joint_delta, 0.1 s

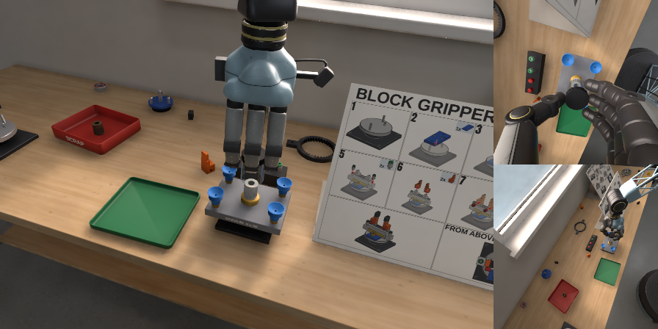R joints 42 41 60 104 -41 59 -158, 700 2 175, 0 0 -100, -98 -20 0, 39, tips 0 -30 175, 30 23 177, 0 32 179, -30 24 177. Torso joints 505. Camera 283 -93 473, 77 19 -61, 29 -96 6

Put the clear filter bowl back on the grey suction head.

R500500500500500500501485t500507498i500499500m500488497r500501500
